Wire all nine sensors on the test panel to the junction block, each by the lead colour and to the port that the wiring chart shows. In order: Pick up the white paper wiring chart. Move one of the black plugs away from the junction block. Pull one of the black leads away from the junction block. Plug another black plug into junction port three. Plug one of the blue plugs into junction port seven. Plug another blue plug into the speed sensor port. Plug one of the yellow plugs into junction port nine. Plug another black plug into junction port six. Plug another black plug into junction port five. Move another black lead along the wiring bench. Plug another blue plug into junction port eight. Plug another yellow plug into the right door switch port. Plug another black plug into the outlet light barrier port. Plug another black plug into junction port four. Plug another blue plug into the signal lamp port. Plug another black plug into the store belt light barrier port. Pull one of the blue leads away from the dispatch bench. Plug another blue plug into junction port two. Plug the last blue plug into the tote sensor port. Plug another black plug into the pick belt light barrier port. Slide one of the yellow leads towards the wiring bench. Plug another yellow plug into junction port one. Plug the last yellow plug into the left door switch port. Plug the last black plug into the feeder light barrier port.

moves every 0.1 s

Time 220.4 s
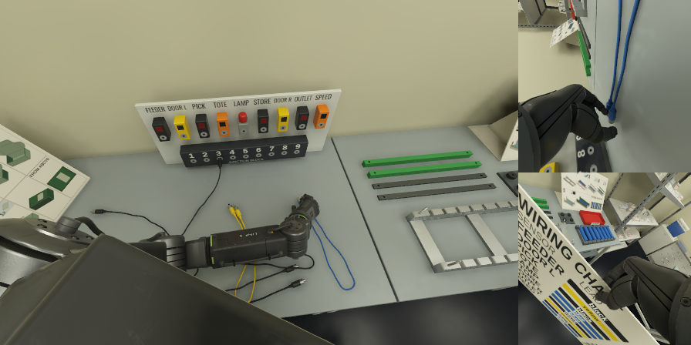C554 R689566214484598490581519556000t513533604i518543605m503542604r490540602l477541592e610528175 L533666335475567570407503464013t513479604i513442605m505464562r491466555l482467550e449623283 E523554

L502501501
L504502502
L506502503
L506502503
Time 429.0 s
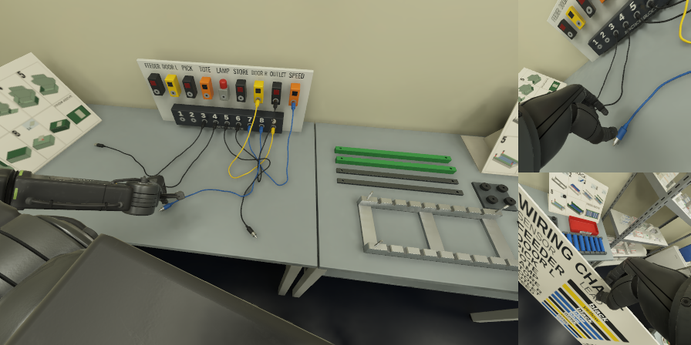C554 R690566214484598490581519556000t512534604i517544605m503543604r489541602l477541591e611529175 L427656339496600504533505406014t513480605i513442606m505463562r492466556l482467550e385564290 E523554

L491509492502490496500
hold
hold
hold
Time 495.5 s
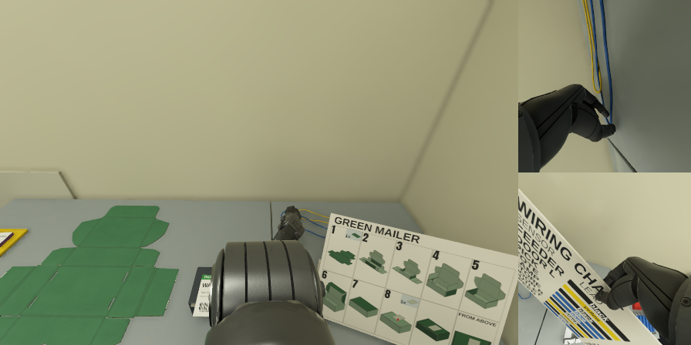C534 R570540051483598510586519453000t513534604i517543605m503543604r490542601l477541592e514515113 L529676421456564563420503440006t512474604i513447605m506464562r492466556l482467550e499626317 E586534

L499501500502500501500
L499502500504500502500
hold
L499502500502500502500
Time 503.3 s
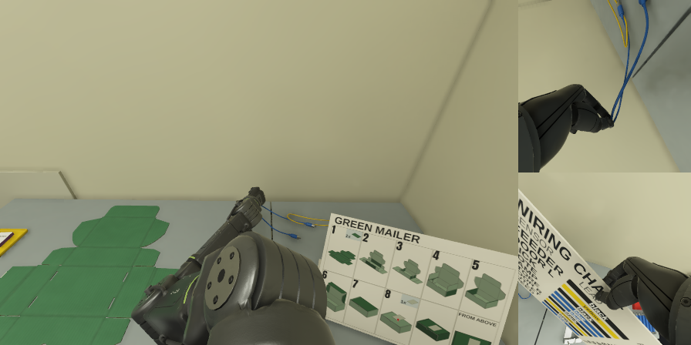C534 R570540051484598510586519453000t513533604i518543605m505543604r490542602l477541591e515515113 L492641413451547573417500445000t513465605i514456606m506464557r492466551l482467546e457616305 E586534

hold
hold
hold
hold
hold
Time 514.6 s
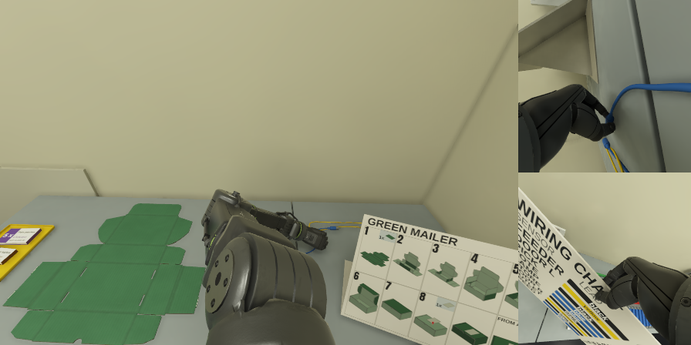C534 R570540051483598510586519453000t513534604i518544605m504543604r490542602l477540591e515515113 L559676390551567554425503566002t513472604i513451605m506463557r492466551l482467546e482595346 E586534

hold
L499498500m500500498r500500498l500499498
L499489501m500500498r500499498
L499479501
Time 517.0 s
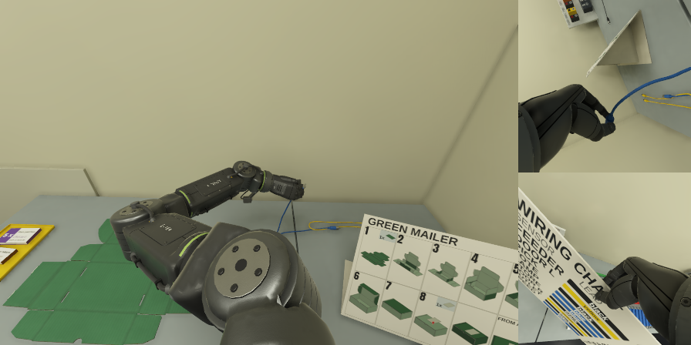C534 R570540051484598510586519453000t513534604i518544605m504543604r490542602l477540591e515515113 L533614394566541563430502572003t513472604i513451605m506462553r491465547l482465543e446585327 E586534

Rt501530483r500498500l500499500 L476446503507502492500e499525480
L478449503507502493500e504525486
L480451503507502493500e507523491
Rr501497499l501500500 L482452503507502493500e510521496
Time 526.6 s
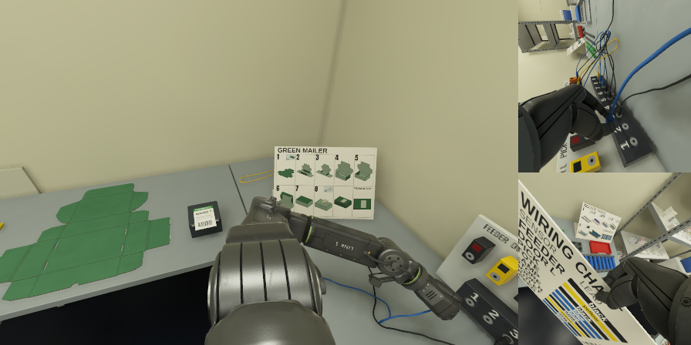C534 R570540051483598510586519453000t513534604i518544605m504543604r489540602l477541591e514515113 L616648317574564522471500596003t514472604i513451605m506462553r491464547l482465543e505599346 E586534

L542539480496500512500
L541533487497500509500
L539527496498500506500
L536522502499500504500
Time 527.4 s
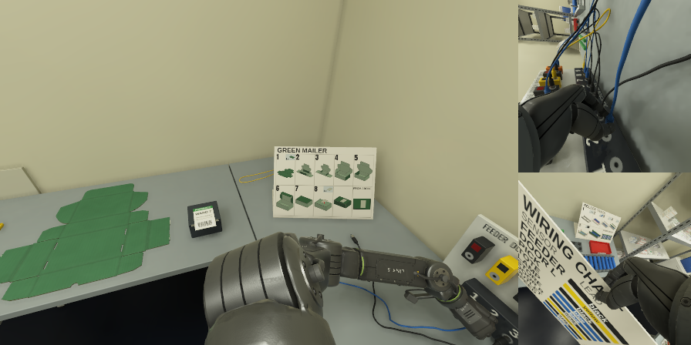C534 R570540051483598510586519453000t513534604i518544605m504543604r489540602l477541591e514515113 L638664315566572519472500596003t513472604i513451605m506462553r491464547l482465543e533611327 E586534

hold
hold
hold
hold
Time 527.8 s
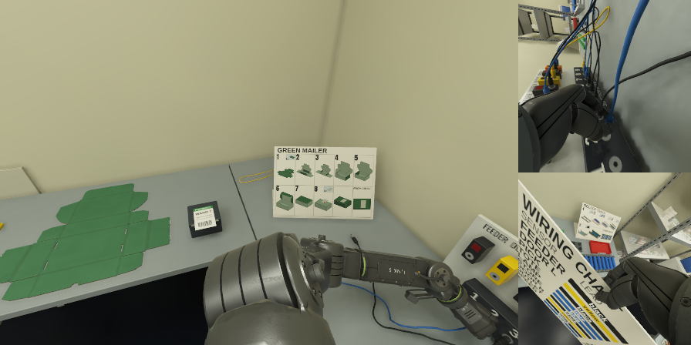C534 R570540051484598510586519453000t513534604i518544605m504543604r489540602l477541591e514515113 L639664315566572520471500596003t513472604i513451605m506462553r491464547l482465543e534611327 E586534

hold
L499499501
hold
hold
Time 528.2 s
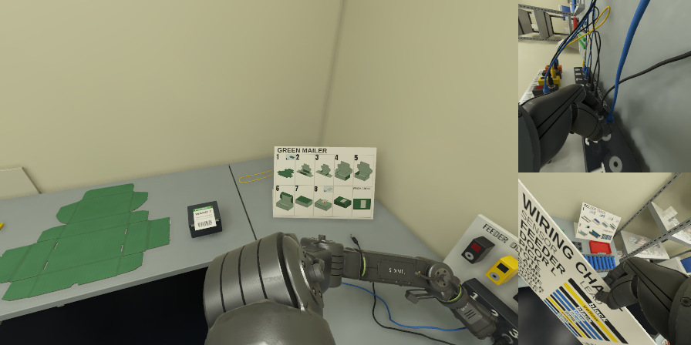C534 R570540051483598510586519453000t513534604i518544605m504543604r489540602l477541591e514515113 L638664315566572520471500596003t513472604i513451605m506462553r491464547l482465543e533611327 E586534

L500499502501497498500
L501499501501495496500
L502499501502493495500
L502499500502492494500
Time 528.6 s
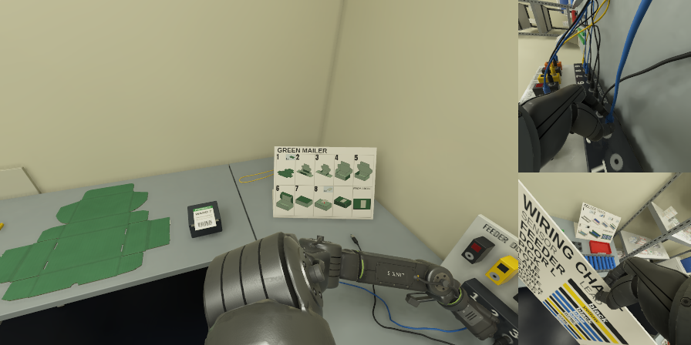C534 R570540051483598510586519453000t513534604i518544605m504543604r489540602l477541591e514515113 L639664315567570524467500594003t513472604i513451605m506462553r491464547l482465543e532612327 E586534

Rt500530482m500496498 L503499501
L504499501
L504500502500499499500
L504500502
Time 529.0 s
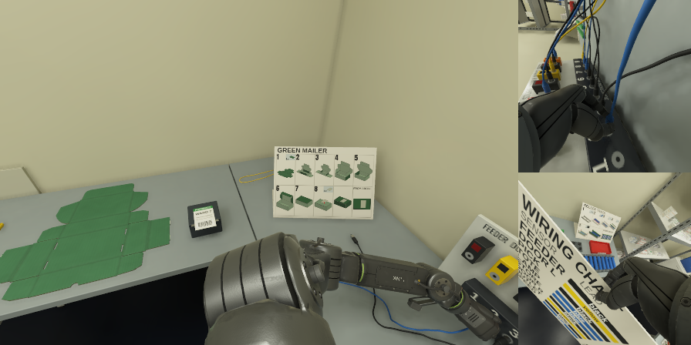C534 R570540051483598510586519453000t513533604i518544605m504543604r489540602l477541591e514515113 L641664315569567528462500593003t513472604i513451605m506462553r491464547l482465543e532612326 E586534

L504499503
L504499503
hold
L502500502
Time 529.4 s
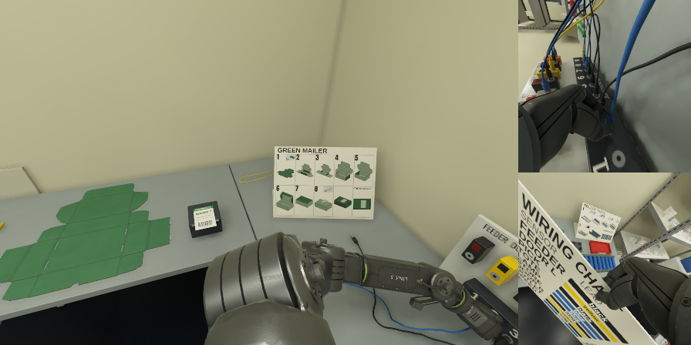C534 R570540051484598510586519453000t513533604i518544605m504543604r489540602l477541591e514515113 L642664316569567528462500593003t513472604i513451605m506462553r491464547l482465543e534612325 E586534

L501500502
hold
hold
hold
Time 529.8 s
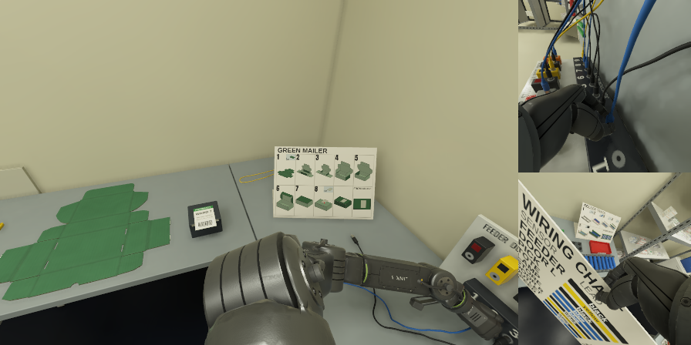C534 R570540052483598510586519453000t513533604i518544605m504543604r489540602l477541591e514515113 L643664316569567528462500593003t514472604i513451605m506462553r491464547l482465543e534612325 E586534

Lt501480492i504520491r500500501l500500501
L503500504t503470485i506529484
L505500506i506530483
L508500507t503470484r500500499
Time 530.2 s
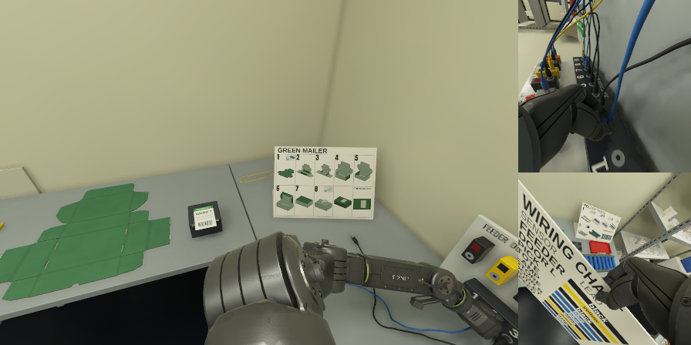C534 R570540052484598510586519453000t513533604i518544605m504543604r489540602l477541591e514515113 L643664317569567528462500593001t514471604i514452605m506462553r491464548l481465543e535612325 E586534

L509500507i506530482l500500499
L508500507
hold
hold
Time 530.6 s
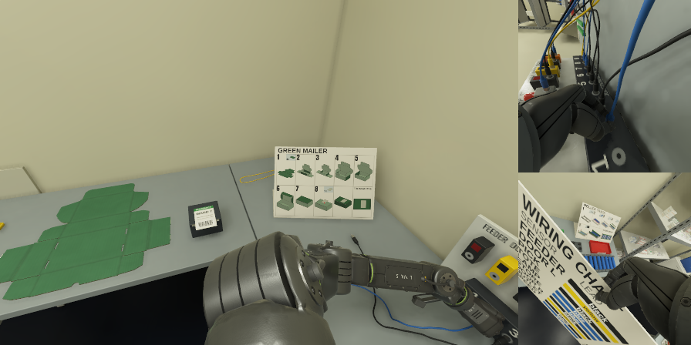C534 R570540052484598510586519453000t513533604i518544605m504543604r489540602l477541591e515515114 L645664317569567528463500593001t514471603i514451605m506462553r491464547l481465542e538612324 E586534

hold
hold
L501500503
L499500501
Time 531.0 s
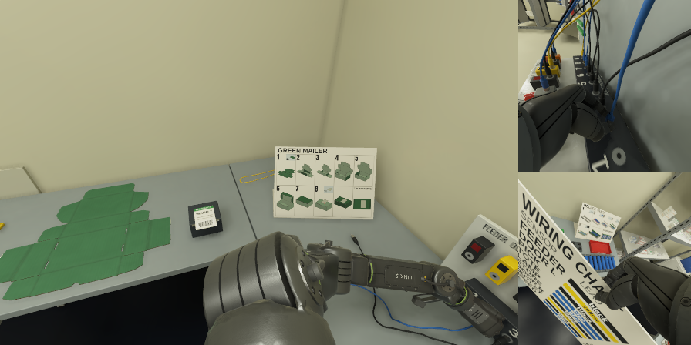C534 R570540052484598510586519453000t513533604i518544605m504543604r489540602l477541591e514515114 L645664317569567528463500593001t514471603i514451605m506462553r491464547l481465542e538612324 E586534

L496500499
L495499498
L495499498
hold
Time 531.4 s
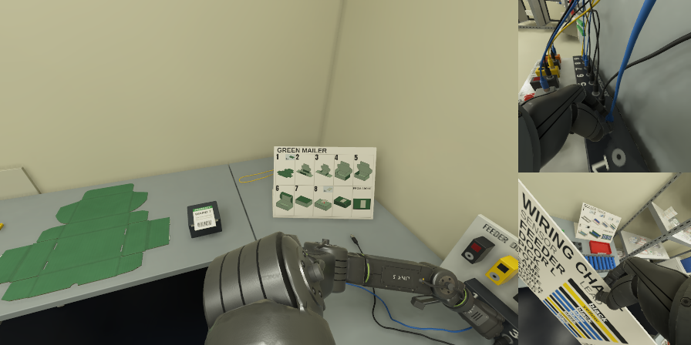C534 R570540051483598510586519453000t513533604i518544605m504543604r489540602l477541591e513515113 L643664316569567528462500592001t513471603i514451605m506462553r491464547l481465542e535612324 E586534

hold
L496499499
hold
hold
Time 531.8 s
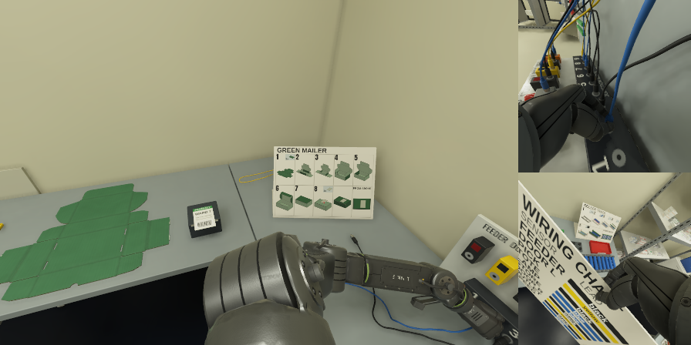C534 R569540051483598510586519453000t513533604i518544605m504543604r489540602l477541591e513515113 L643664316569567528462500592001t512471603i514451605m506462553r491464547l481465542e534612324 E586534

L499499500t502484494i503517493
L502499501t501500500i500501500
L502499501t500501500i499499500
L502499502t499501500i499499500
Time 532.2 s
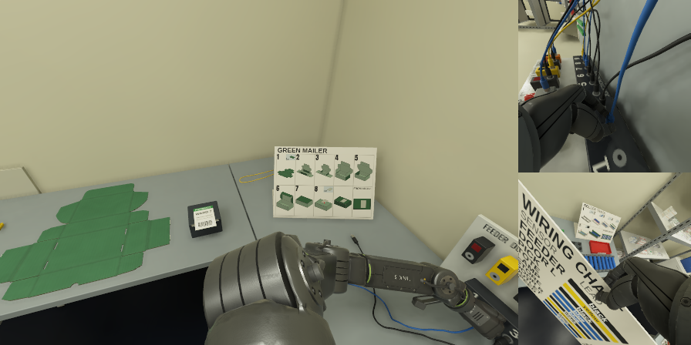C534 R569540051484598510586519453000t513533604i518544605m504543604r489540602l477541591e514515113 L644664316569567528462500593005t513473604i513450606m506462553r491464547l481465542e536612324 E586534

L501500502t499501499i499498499
Lt500502499i500498499
Lt500506500i500493499m500501503r500501503l501501503
L498498501t500506501i500494500m500502504l500501503
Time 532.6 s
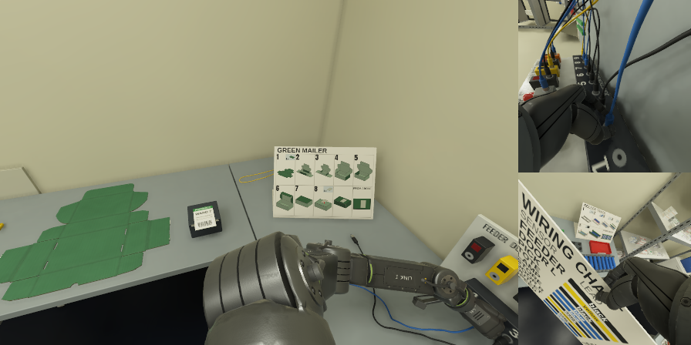C534 R570540051483598510586519453000t513533604i518544605m504543604r489540602l477541591e514515113 L645664316569567528462500593010t512477603i513445605m506463554r492465548l482465544e536612324 E586534

L494491500t500504501m500501505r500502506l501502505
L489484499t500501501m500500505r500500504l500501502
L484479502500499500500m499499505r500500502l501502503
L480477508500498500500r500500502l501501502
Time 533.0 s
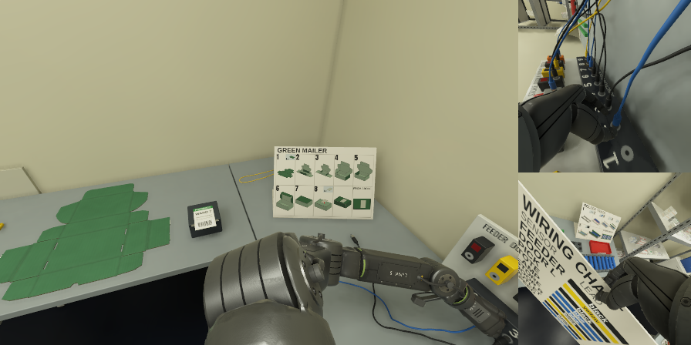C534 R569540051483598510586519453000t513533604i518544605m504543604r489540602l477541591e514515113 L641659317568567529461500592014t512479604i513442605m505464561r492466553l482467548e533611328 E586534

L474479522499495501500
L469481536498493502500m500500501r500500502l500500501
L465484547498491503500i499500500
L464484552498490503500r500500501l500500501
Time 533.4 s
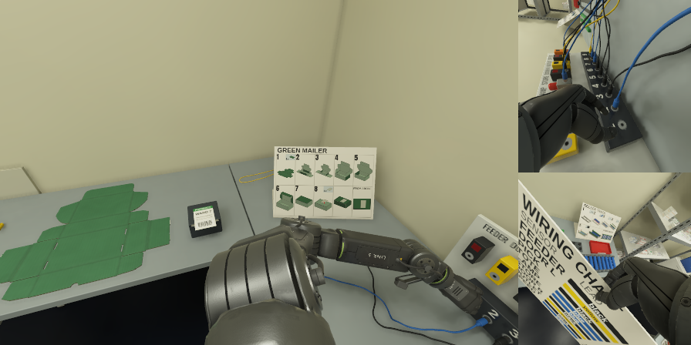C534 R570540051483598510586519453000t513533604i518544605m504543604r489540602l477541591e514515113 L631652328564569534454500589014t512479605i513442605m505463562r492466555l482468549e523607337 E586534

L463485553498490503500
L463485553498489503500
L462485553498489503500
L463485554498489503500
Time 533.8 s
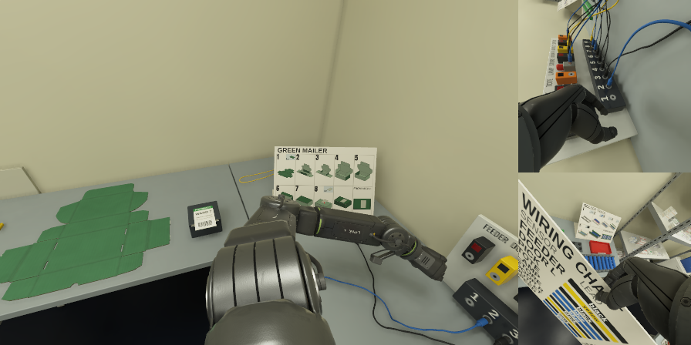C534 R570540051484598510586519453000t513533604i518544605m504543604r489540602l477541591e514515113 L620648344558572539444500583014t512479605i512442605m505463562r492466555l482468550e511598346 E586534

L463485553498490503500
L463485554498490503500
L462486554498489503500
L462485554498489502500
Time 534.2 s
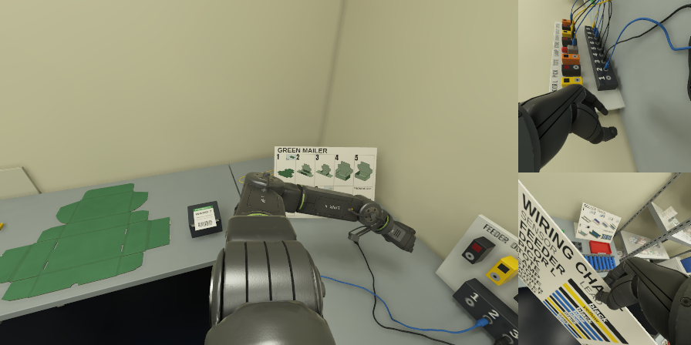C534 R570540051484598510586519453000t513533604i518544605m504543604r489540602l477541591e514515113 L606643365549575544433500574014t512479605i512442605m505463562r492466555l482468550e502586353 E586534

L463485553498489502500
L463485553498489502500
L463486553498489503500e478489501
L464486551498490503500
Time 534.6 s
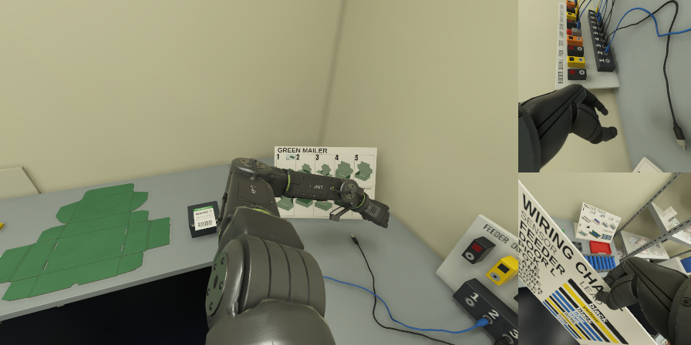C534 R570540051484598510586519453000t513533604i518544605m504543604r489540602l477541591e514515113 L596638380543577547426501567014t512479605i512442605m505463562r492466555l482468550e494578355 E586534

L469488544498491502500
L476491535499493502500
L485496522499495501500
L492498511
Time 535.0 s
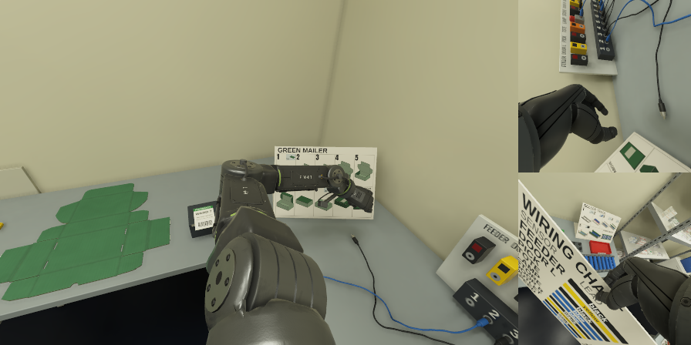C534 R570540051484598510586519453000t513533604i518544605m504543604r489540602l477541591e515515113 L587635393537579549420500560014t512479605i512442605m505463562r492466555l482468550e490579355 E586534

hold
hold
hold
hold
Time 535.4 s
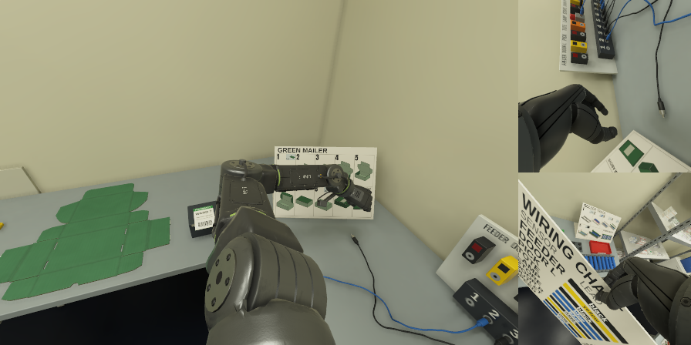C534 R570540051483598510586519453000t513533604i518544605m504543604r489540602l477541591e514515113 L587635394537579549420500559014t512479605i512442605m505463562r492466555l482468550e490579355 E586534

L499501498501500498500
L502502495501500493500e494509496
L505503489503498485500e487519491
L506502485504494476500e480530485
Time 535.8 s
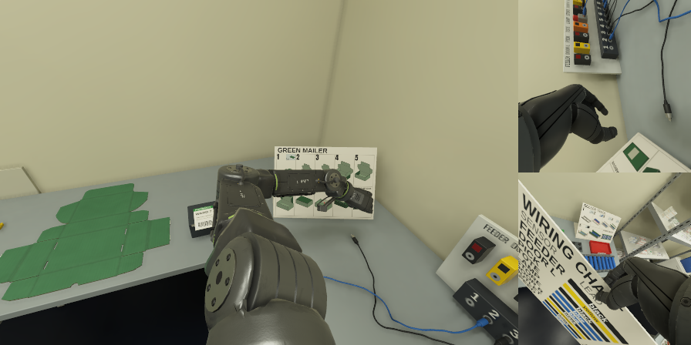C534 R570540051483598510586519453000t513533604i518544605m504543604r489540602l477541591e514515113 L588635392542576550420505559014t512479605i512442605m505463562r492466555l482468550e488581354 E586534

L502501483507488470500e472541476
L493499486508480467500e467550466
L479499490509469469500e465555456
L460503495508459476500e464558445
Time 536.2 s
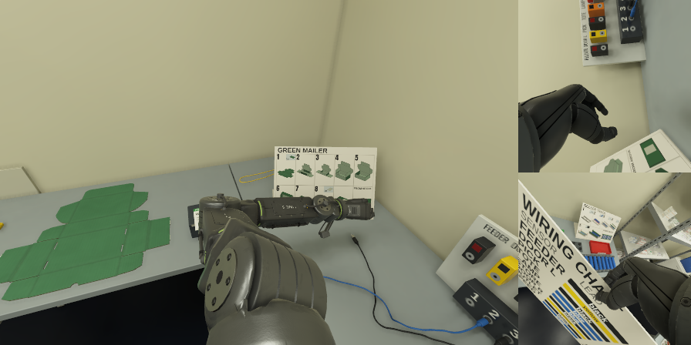C534 R570540051483598510586519453000t513533604i518544605m504543604r489540602l477541591e514515113 L587634387553554566415531544014t512479605i512442605m505463562r492466555l482468550e478596344 E586534

L441511494505451485500e466557436
L425522489500447496500e469554428
L415533479493447507500e475547425
L413540467485452516500e481538425
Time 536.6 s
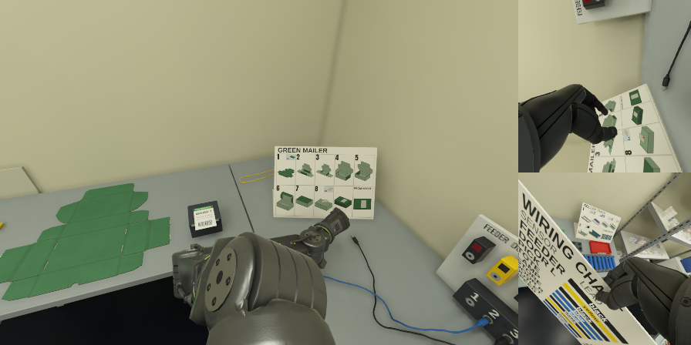C534 R570540051484598510586519453000t513533604i518544605m504543604r489540602l477541591e515515113 L560641384506550587408537485014t512479605i512442605m505463562r492466555l482468550e467613323 E586534

L419542457480459520500e487529430
L431538452478469521500e492522439
L446531454479477519500e496515451
L463522464483485514500e499510465
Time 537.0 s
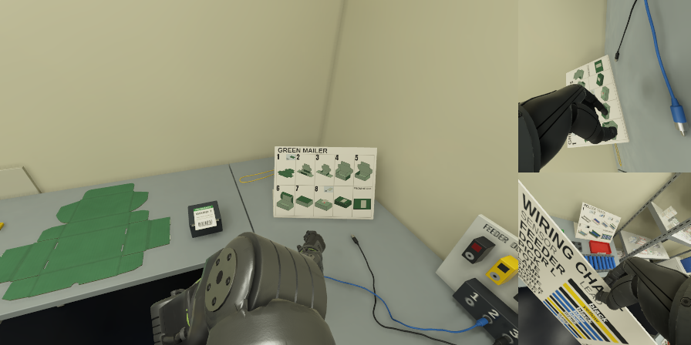C534 R570540051484598510586519453000t513533604i518544605m504543604r489540602l477541591e515515113 L536654368465565568415508448014t512479605i512442605m505463562r492466555l482468550e462621302 E586534

L479512478489492509500e501505480
hold
hold
L499501501
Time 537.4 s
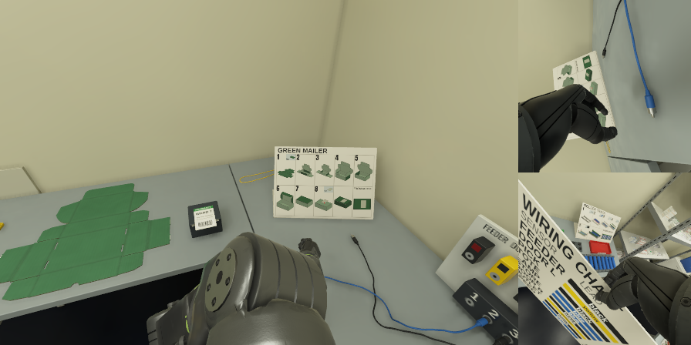C534 R570540052484598510586519453000t513533604i518544605m504543604r489540602l477541591e514515113 L532656364458567561417500444014t512479605i512442605m505463562r492466555l482468550e462622297 E586534

hold
hold
hold
E498500
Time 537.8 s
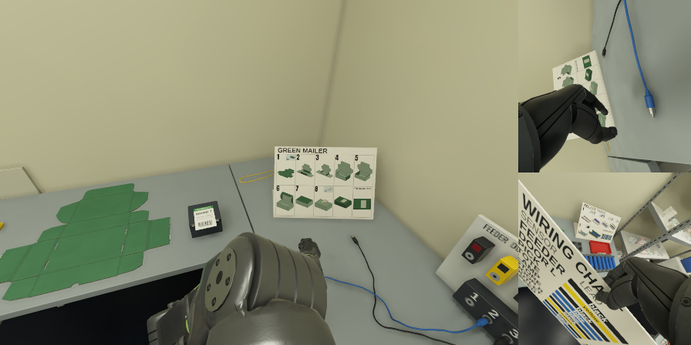C534 R570540052484598510586519453000t513533604i518544605m504543604r489540602l477541591e514515113 L532656364458567561417500443014t512479605i512442605m505463562r492466555l482468550e462623297 E586534

E484505
E458513
E425523
E393533
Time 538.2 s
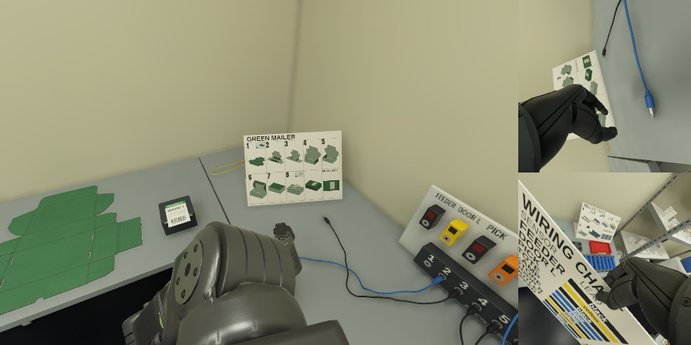C538 R602539069482598507594519471000t513533604i518544605m504543604r489540602l477541591e536514118 L506655368447567552430500429014t512479605i512442605m505463562r492466555l482468550e450621289 E575538

E368540
E354544
E353545
E364541
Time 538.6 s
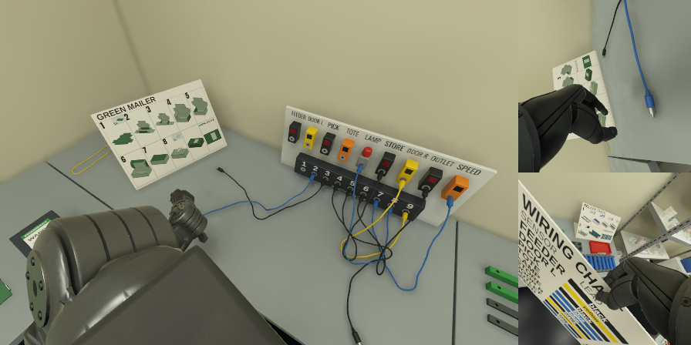C548 R675535157481598495594519529000t513533604i518544605m504543604r489540602l477541591e592510160 L426651349427567513483500402014t512479605i512442605m505464562r492466555l482468550e425618252 E540548

E387534
E420524
hold
hold
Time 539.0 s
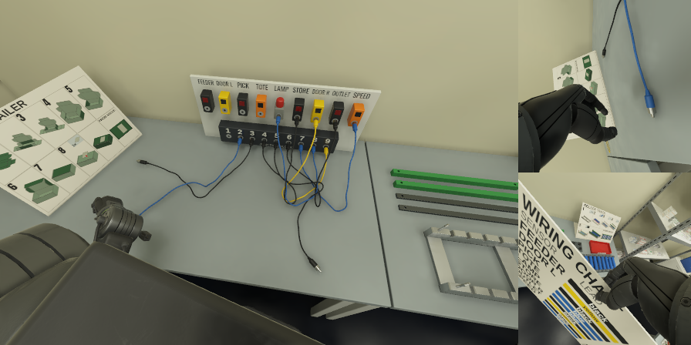C554 R690533221484598489579519558000t513533604i518544605m504543604r489540602l477541591e611508196 L391649319427567488516500401014t512479605i512442605m505463562r492466555l482468550e422616227 E521554

hold
hold
hold
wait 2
L504496502501495500500
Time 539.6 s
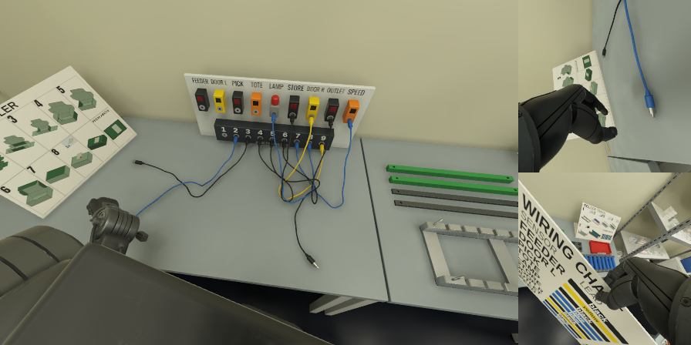C554 R690533223484598489578519559000t513533604i518544605m504543604r489540602l477541591e611508198 L390649318427567487518500402014t512479605i512442605m505463562r492466555l482468550e422616226 E520554

L509495505501489500500
L515506509502482500500
L519521511502478501500
L518530510502480501500
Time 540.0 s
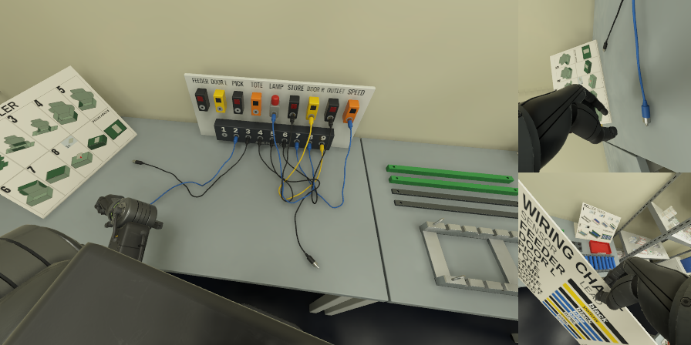C554 R690533223484598489578519559000t513533604i518544605m504543604r489540602l477541591e611508198 L395652320431567474537502407014t512479605i512442605m505463562r492466555l482468550e431622233 E520554

L514529507501486501500
L507520504501492500500
hold
hold
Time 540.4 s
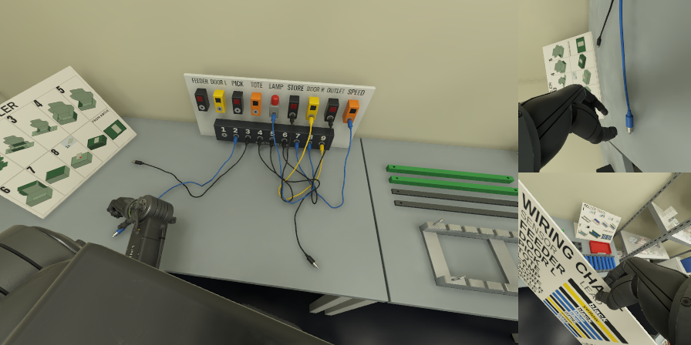C554 R690533223484598489578519559000t513533604i518544605m504543604r489540602l477541591e611508198 L398658321433567468546503412014t512479605i512442605m505463562r492466555l482468550e438625239 E520554

hold
hold
hold
L496508497500502500500
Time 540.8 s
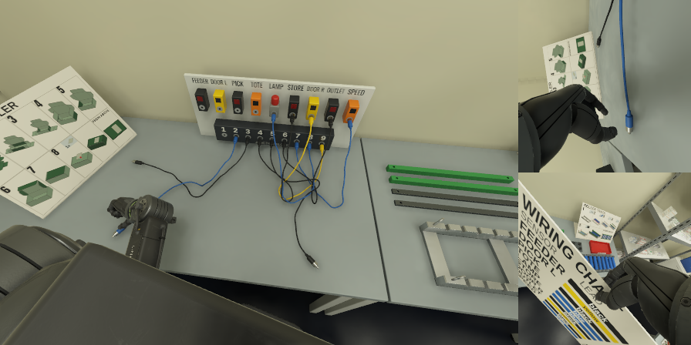C554 R690533223484598489578519559000t513533604i518544605m504543604r489540602l477541591e611508198 L398658321433567468546504411014t512479605i512442605m505463562r492466555l482468550e438625240 E520554

L493516495500504500500
L492521494500505500500
L492522495500504500500
L495520497
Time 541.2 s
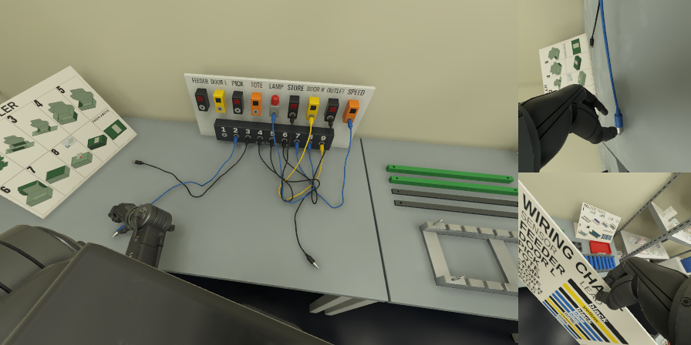C554 R690533223484598489578519559000t513533604i518544605m504543604r489540602l477541591e611508198 L396665320431567471542504409014t512479605i512442605m505463562r492466555l482468550e436624237 E520554

L497518498e496499500
L499512499e496500500
Le497500500
hold
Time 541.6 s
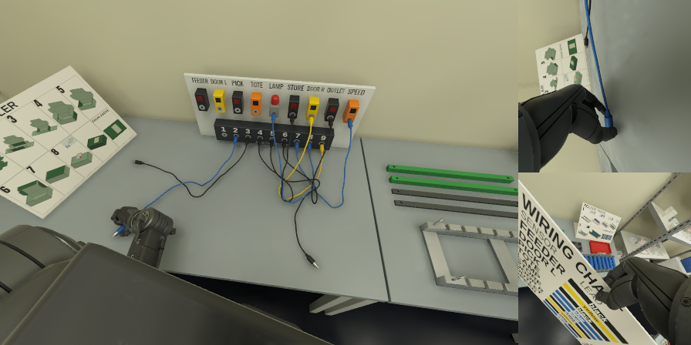C554 R690533223484598489578519559000t513533604i518544605m504543604r489540602l477541591e611508198 L396669319431567471542504409014t512479605i512442605m505463562r492466555l482468550e435624237 E520554

hold
L498500500
L497500500
hold
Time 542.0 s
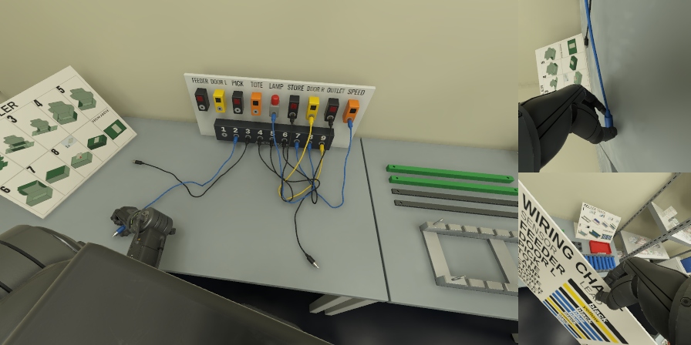C554 R690533223484598489578519559000t513533604i518544605m504543604r489540602l477541591e611508198 L395669319431567471542504409014t512479605i512442605m505463562r492466555l482468550e435624237 E520554

hold
hold
Lt500495500i500504500
hold
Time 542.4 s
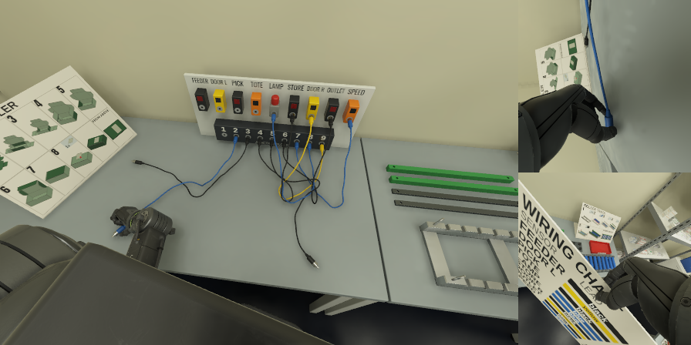C554 R690533223484598489578519559000t513533604i518544605m504543604r489540602l477541591e611508198 L395669319431567471542504409011t512477605i512444605m505464562r492466555l482468550e435624237 E520554

Lt500495500i500504500
Lt500495500i500504500
Lt500495500i500504500
Lt500495500i500504500
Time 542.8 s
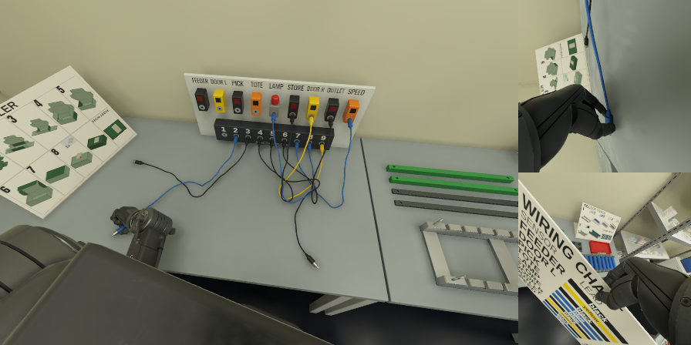C554 R690533223484598489578519559000t513533604i518544605m504543604r489540602l477541591e611508198 L395669319431567471542504409005t512473605i513447605m505463562r492466555l482468550e435624237 E520554

Lt500497499i500502499
Lt501493497i501507497m500500499r500500499l500499499
Rt500530483i498477486r502493496 Lt502488495i502512495m500500497r500500497l501500498
Lt502487495i502512496
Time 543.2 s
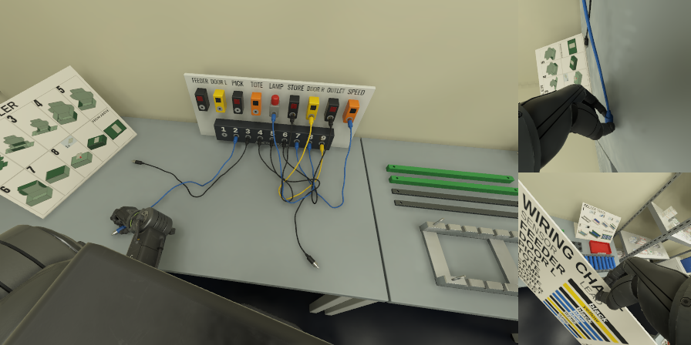C554 R690533223484598489578519559000t512533604i517544605m504543604r489540602l477541591e611508198 L395669319431567471542504409002t512471604i513449604m505463560r492466553l482467549e435624237 E520554

Lm500500497l501500498
Lm500500497r500500498l501500498
Lr500500498
Lm500500497r500500498l500500498
